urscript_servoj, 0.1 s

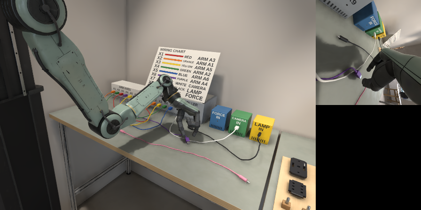R joints -64 21 92 -47 -99 22, 454 392 52, 16 -50 -85, 96 29 0, 15, tips 19 32 148, 20 80 150, 8 52 89, -13 48 80. Torso joints 662. Base. Camera 514 -430 493, -24 90 -36, 96 27 4
servoj([-1.1113, 0.3581, 1.6135, -0.8271, -1.7342, 0.3838])
rq_move(222)
set_thumb([0.019, 0.032, 0.148])
set_index([0.020, 0.080, 0.150])
set_middle([0.008, 0.052, 0.089])
set_ring([-0.013, 0.048, 0.080])
set_torso([0.662])
set_base([0.000, 0.000, 0.0000])

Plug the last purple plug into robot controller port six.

servoj([-1.1435, 0.3438, 1.5641, -0.8544, -1.6730, 0.3502])
rq_move(236)
set_thumb([0.020, 0.038, 0.147])
set_index([0.021, 0.074, 0.149])
set_middle([0.008, 0.052, 0.087])
set_ring([-0.013, 0.048, 0.078])
set_base([0.000, 0.000, 0.0003])
